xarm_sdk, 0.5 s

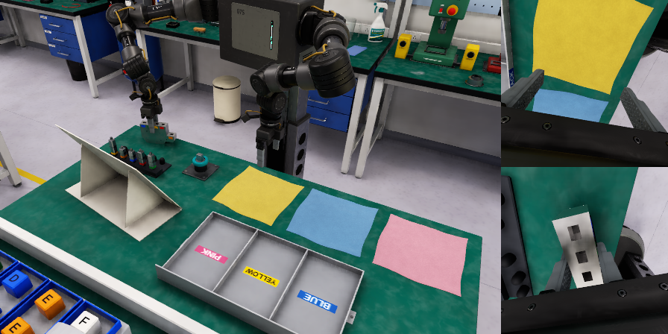R 364 -366 70, 0 0 -100, -88 -47 0, 34. L 351 237 182, 0 0 -100, -98 -18 0, 110. Base. Camera 1250 853 924, -64 -49 -59, -62 79 1
right.set_servo_cartesian([363.6, -365.8, 70.2, -179.9, 0.2, -61.6])
right.set_gripper_position(262)
left.set_servo_cartesian([350.8, 236.6, 182.2, 179.9, -0.3, -79.9])
left.set_gripper_position(850)
base.move(0.0, 0.0, 0.0)

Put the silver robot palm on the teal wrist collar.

right.set_servo_cartesian([363.8, -365.4, 105.9, -180.1, 0.2, -61.7])
right.set_gripper_position(185)
left.set_servo_cartesian([350.8, 236.5, 182.3, 179.9, -0.3, -79.9])
